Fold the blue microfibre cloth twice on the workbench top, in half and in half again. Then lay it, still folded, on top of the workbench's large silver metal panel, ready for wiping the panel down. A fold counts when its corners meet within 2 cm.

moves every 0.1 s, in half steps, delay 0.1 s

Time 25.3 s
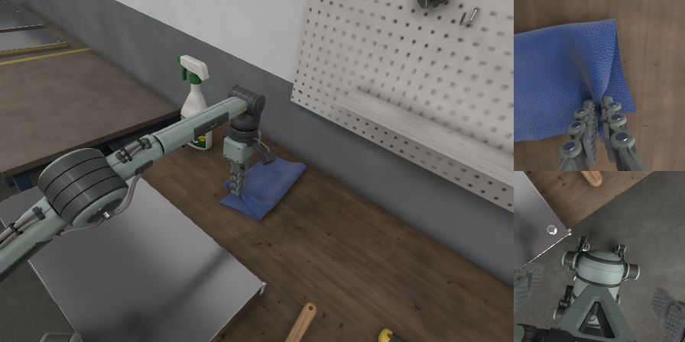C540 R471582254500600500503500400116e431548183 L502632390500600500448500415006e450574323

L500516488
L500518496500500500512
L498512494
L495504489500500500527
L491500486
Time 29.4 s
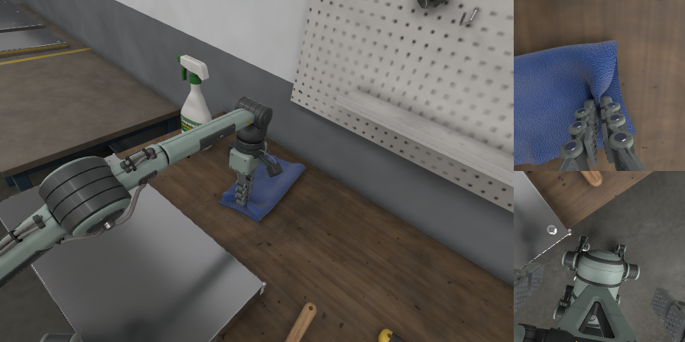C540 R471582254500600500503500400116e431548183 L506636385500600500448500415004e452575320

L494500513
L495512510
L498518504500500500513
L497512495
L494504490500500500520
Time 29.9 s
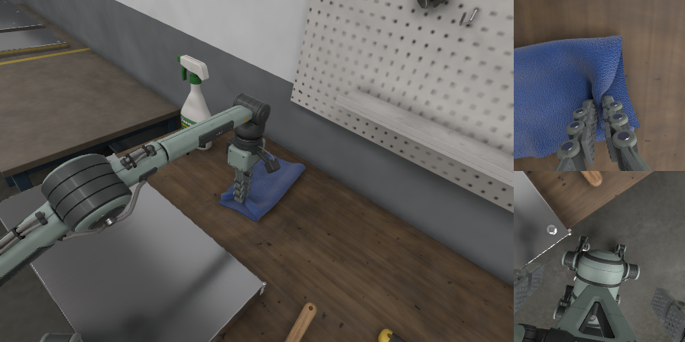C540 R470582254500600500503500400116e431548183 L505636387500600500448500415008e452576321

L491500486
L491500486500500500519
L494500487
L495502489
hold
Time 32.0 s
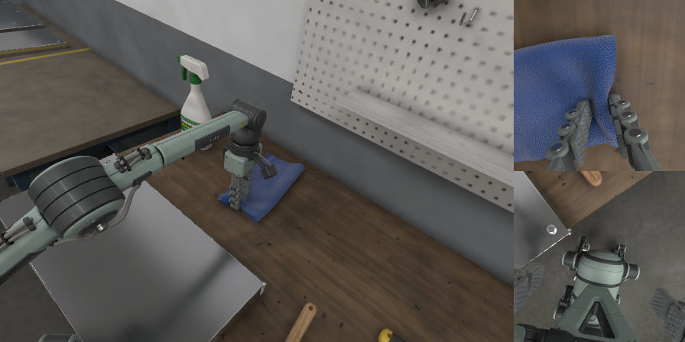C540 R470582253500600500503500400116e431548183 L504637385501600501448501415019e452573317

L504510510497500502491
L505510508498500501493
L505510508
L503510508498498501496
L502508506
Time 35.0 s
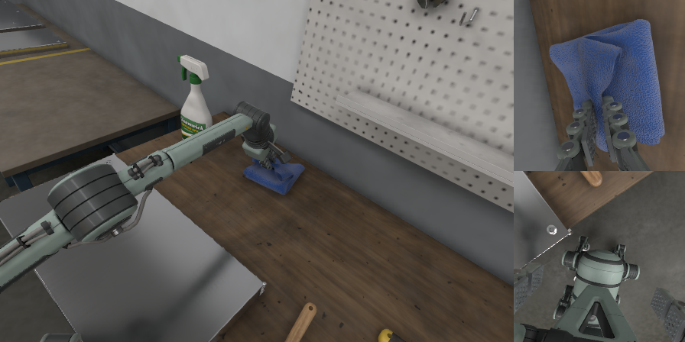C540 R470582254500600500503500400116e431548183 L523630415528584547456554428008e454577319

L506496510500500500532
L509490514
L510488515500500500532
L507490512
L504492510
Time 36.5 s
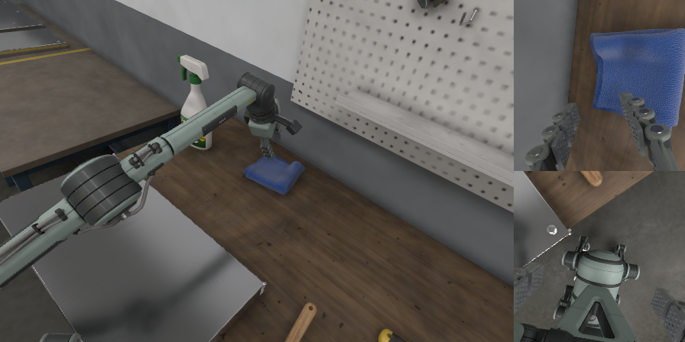C540 R470582254500600500503500400116e431548183 L524617420528585545479551417050e452581329

L494502502488470481500
L495504503488472481500
L495504503488472484500
L495506503488470484500
L497506502488470484500
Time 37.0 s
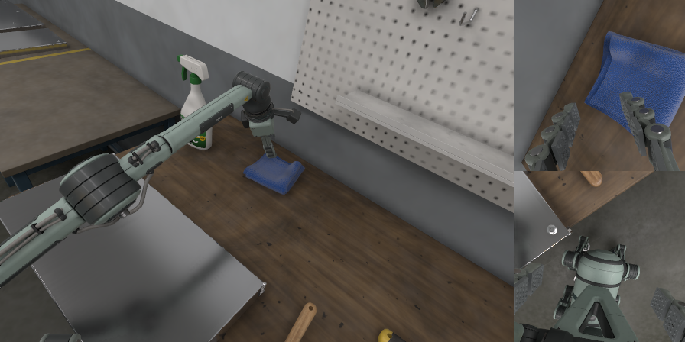C540 R470582254500600500503500400116e431548183 L523618421530585543511542410050e452581329

L496504500488472484500
L495506503488472484500
L495508503489470483500
L497508502489470483500
L496506500488472484500
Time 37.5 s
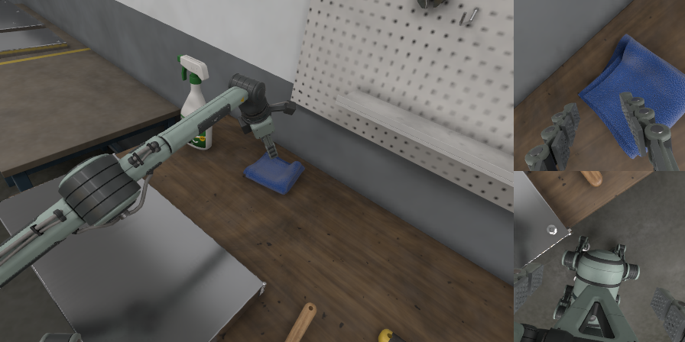C540 R470582254500600500503500400116e431548183 L521620422531585542539528413050e452581328

L495508503488470484500
L493510504488470484500
L497510502488472484500
L495510503489472483500
L495510503489470483500
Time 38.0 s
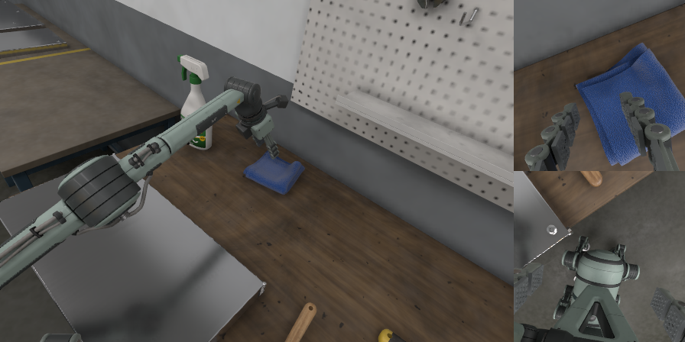C540 R470582254500600500503500400116e431548183 L520622422533585541567509427050e452580327

L496510500487470482500
L496510500487470482500e496494498
L495510503489472486500e497496495
L498506501495484492500
L500502500498496497500
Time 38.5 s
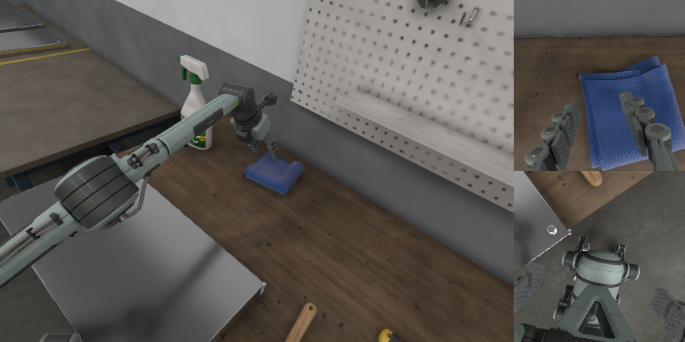C540 R470582254500600500503500400116e431548183 L519625423535584541585490448050e452579326

hold
hold
L505504511505500504497
L511512524510500508494
L514522529511500510500
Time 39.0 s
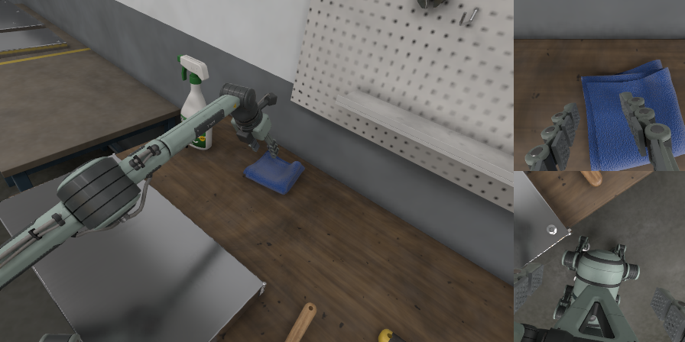C540 R470582253500600500503500400116e431548183 L519625424534584542585492448050e453580326

L513526527510500508500
L506528517508500505500
L503530505
L502526499
L502518499500500500492
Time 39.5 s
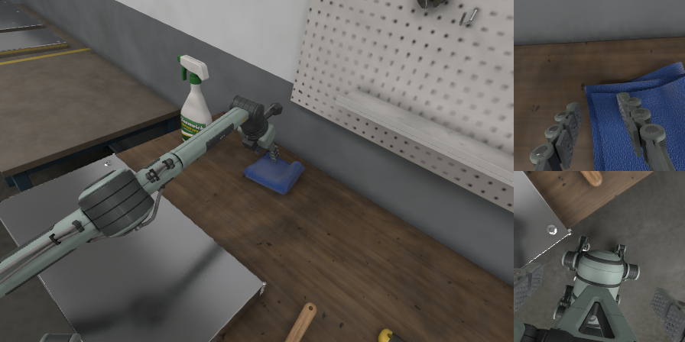C540 R470582253500600500503500400116e431548183 L522633429530583548585500448044e456588330

L503510498
L505504497500500500489
L507502496
L508502497500500500490
L510500496
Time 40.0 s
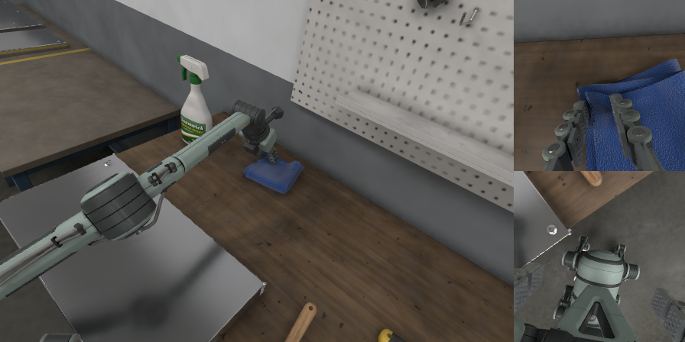C540 R470582253500600500503500400116e431548183 L523635428530583548585500448026e457589329

L507502496500500500490
L507502496
L508502495500500500492
L508502495
L507500496500500500497
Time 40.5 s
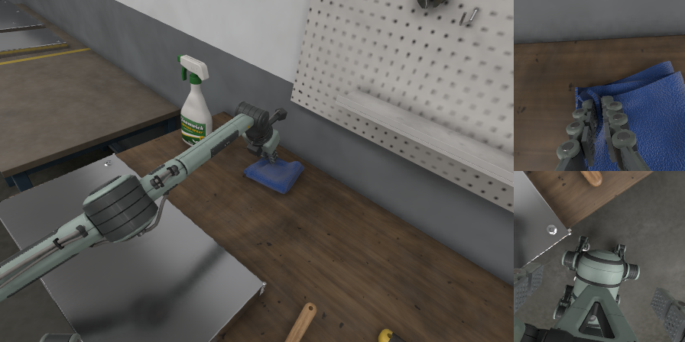C540 R470582254500600500503500400116e431548183 L525635427530583548585500448007e458590328

L504498500
L503498501
hold
L500496500
L502488499
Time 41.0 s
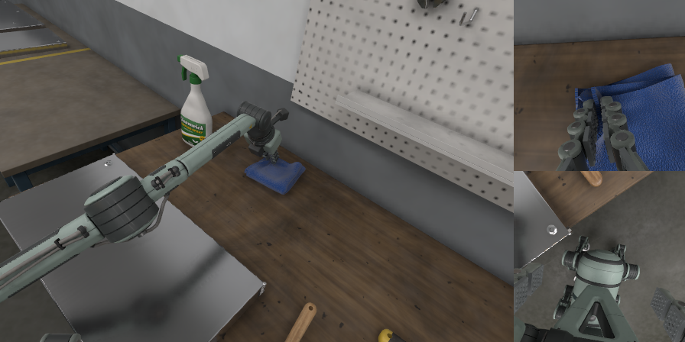C540 R470582254500600500503500400116e431548183 L526634427530583548585500448006e458590329

L504482500
L509480504
L514484503
L517490504
L518494503
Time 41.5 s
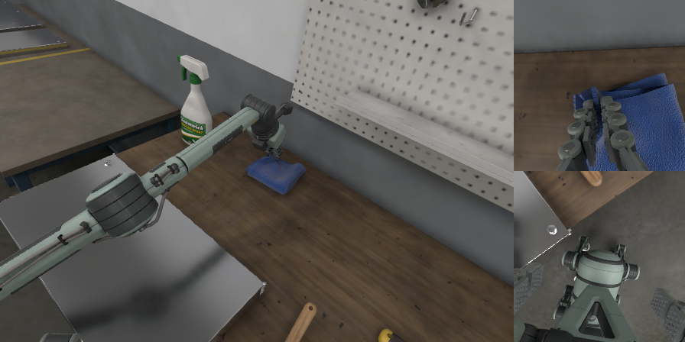C540 R470582254500600500503500400116e431548183 L528630427530583548585500448006e457592332

hold
L503500501500500500500
hold
hold
L501508502
L500514500
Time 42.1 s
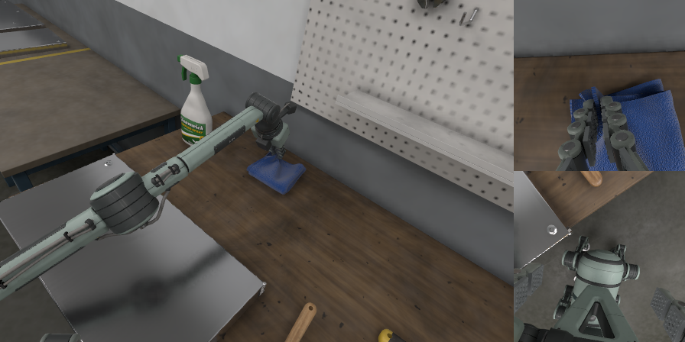C540 R470582254500600500503500400116e431548183 L530629427529583548585500448006e456595336

L500518500
L500514500500500500514
L495510503
L488504507500500500531
L486500509
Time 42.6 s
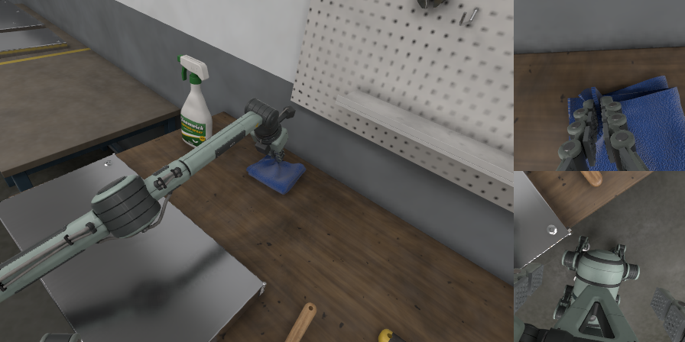C540 R471582254500600500503500400116e431548183 L529633428529583548585500448006e457595334

L485500510500500500534
L488498507
L489496505
L494492502
L498490501
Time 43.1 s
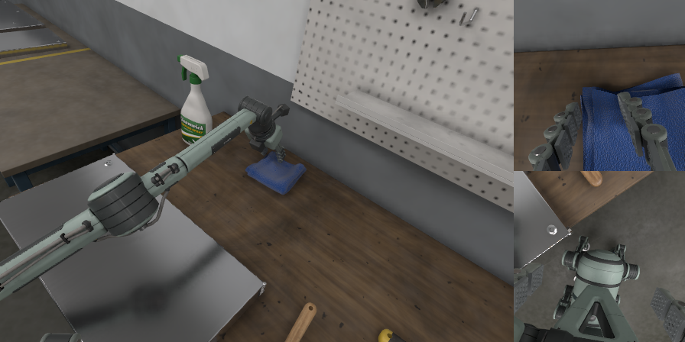C540 R471582254500600500503500400116e431548183 L526633430529583548585500448046e456593334

L501480502
L497472499497500499503
L483474485494500494500
L469484470490500492505
L469490463490500492500
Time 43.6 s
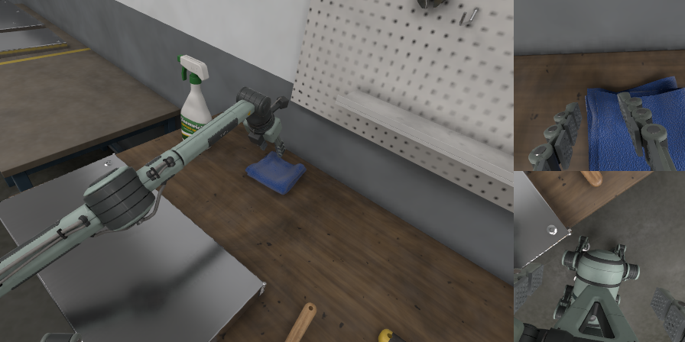C540 R471582254500600500503500400116e431548183 L524628429531583546585497448046e455590333

L475494471491500494500
L486498485493500497500
L495500496497500499500
hold
hold
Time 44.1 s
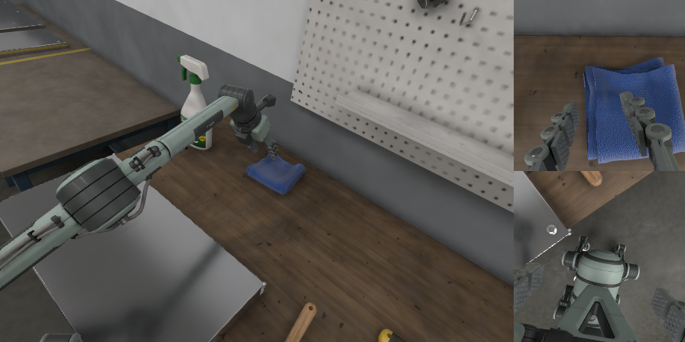C540 R470582254500600500503500400116e431548183 L519626423536584541585489448051e453580325

L500512500500502500503
L501524502500506500500
L501532502500506500500e496498505
L499534503500506500500
L498530501500506500500
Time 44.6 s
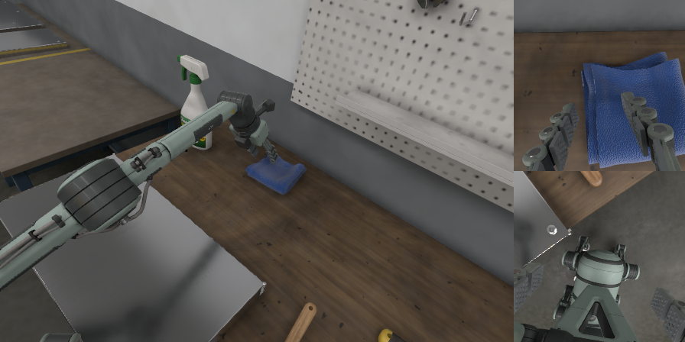C540 R471582254500600500503500400116e431548183 L519630423537584539583489445054e453580326

L500526500500506500500
L500522500500506500500
L502516499500504500489
L503510498
L507510496498500501479
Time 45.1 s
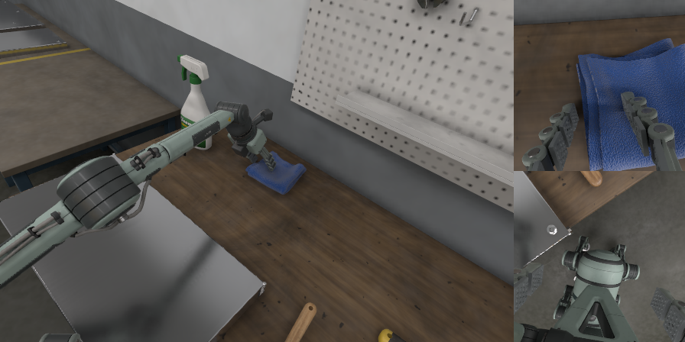C540 R470582253500600500503500400116e431548183 L519636423539584538580489441054e453580326

L510510494
L509510492499500503469
L507510493
L507512496499500503490
L506514498499500503490
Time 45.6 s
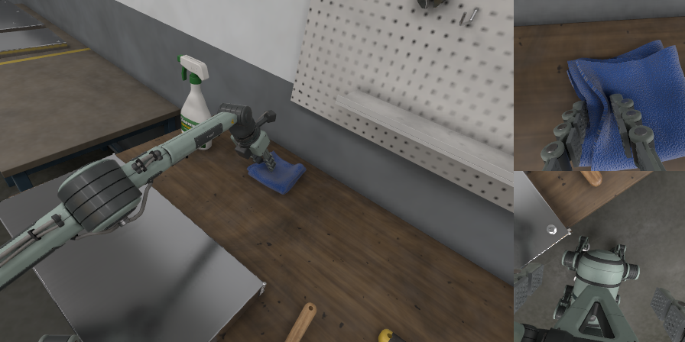C540 R470582253500600500503500400116e431548183 L521636421540584537580489441024e454581325

L508514495499500503490
L507514496499500503490
L503514498499500503490
L502514499498500501490
L500514500498500501490
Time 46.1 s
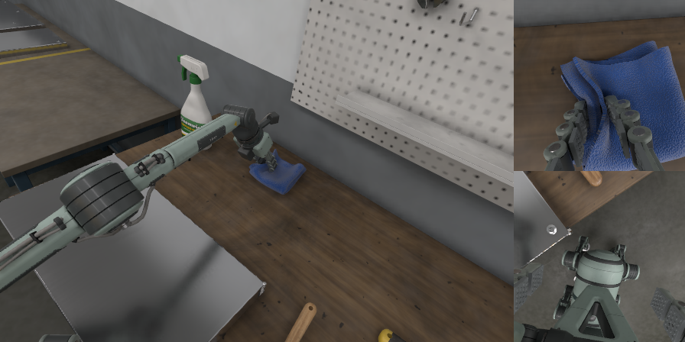C540 R470582253500600500503500400116e431548183 L523636420539584538580489441026e454581325

L498514501499500503490
hold
hold
L499514503497500502495
L501514502
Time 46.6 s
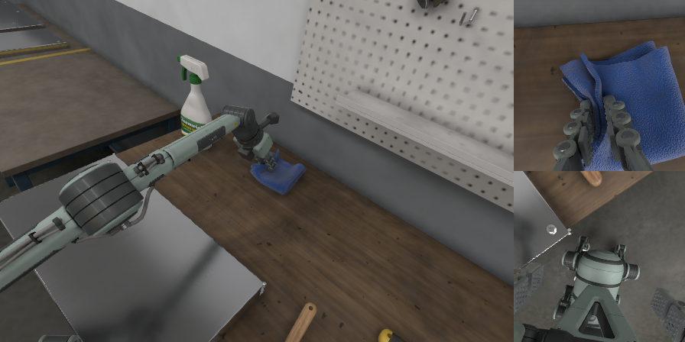C540 R470582253501600500503500400116e431548183 L523636420540583538580489441013e454581324

hold
hold
hold
L502504499
L505492497
L508480495
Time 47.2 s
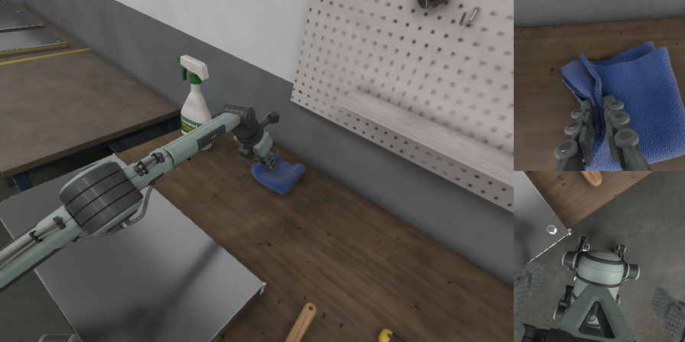C540 R470582253500600500503500400116e431548183 L523636420540584537580489441011e454581325

L508468495
L508466495
L507470496
L505484497
hold
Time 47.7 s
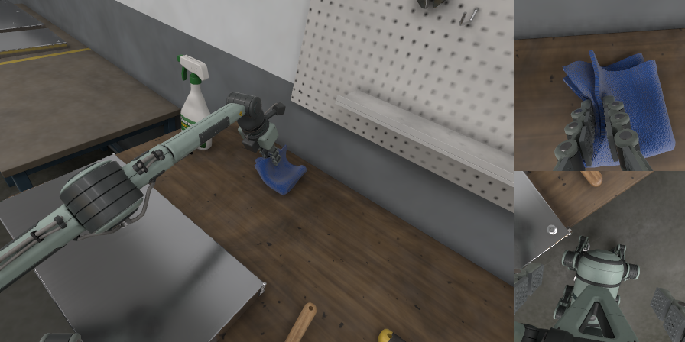C540 R470582254500600500503500400116e431548183 L525628418539584537580489441011e454581325

hold
hold
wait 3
L497478492
L497456483
L496440474
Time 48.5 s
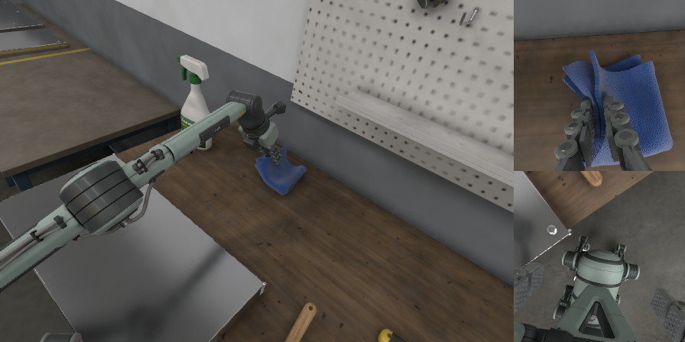C540 R471582254500600500503500400116e431548183 L525628418539584537580489441011e454580325

L492436469
L485428462
L479426456501502502500
L474430455501514502500
L469442455500528500500
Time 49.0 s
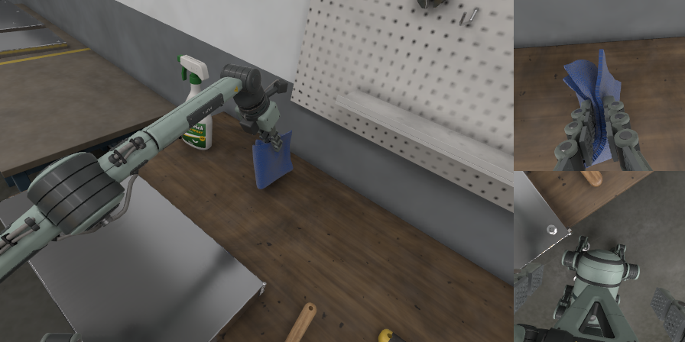C540 R470582254500600500503500400116e431548183 L522608408539584537579489440011e450571317

L467456459498536501500
L464468461498536501500e448454493
L458482456498536501500
L448492448500536500500
L439498441500536500500
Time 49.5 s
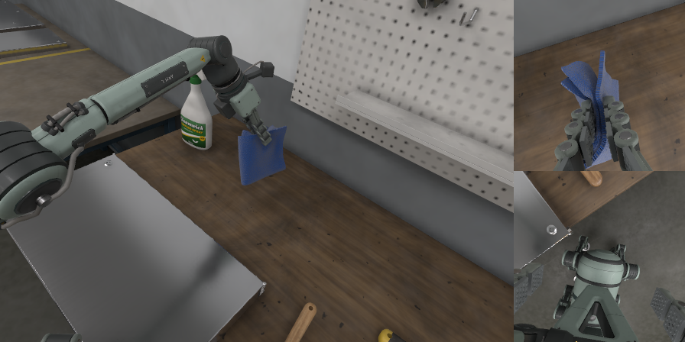C540 R471582254500600500503500400116e431548183 L512597397549584523557489419011e437557311

L433500438498536501500e443458463
L427500440499532503500e464472454
L424502439499530503500e482484445
L423500438499530503500e494492442
L422500440498528501500e502496447
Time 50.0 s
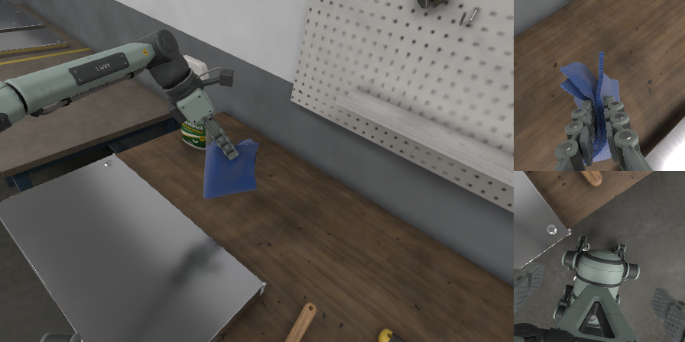C540 R470582254500600500503500400116e431548183 L493597380554584507529490405011e425547298

L423500442498526501500e508502450
L423500442499526503500e513508454
L422500440499528503500e504504462
L420502441498528504500e496500467
L420500444498530504500e488496474
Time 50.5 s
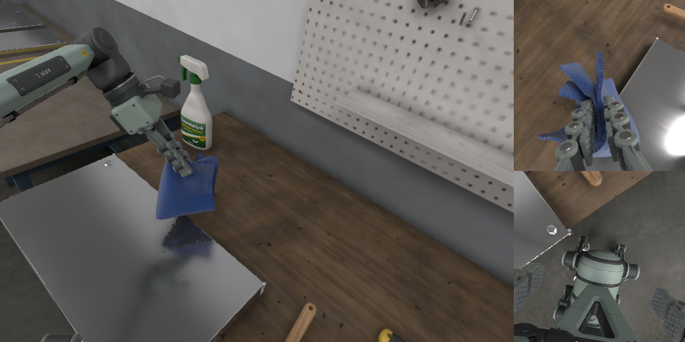C540 R471582254500600500503500400116e431548183 L472597364554584494504490401011e425547284

L421500443498532501500e473492477
L421502443498534501500e458486479
L423502442499534503500e458486482
L430500445499536503500e479494485
L437502450499536503500e488498489
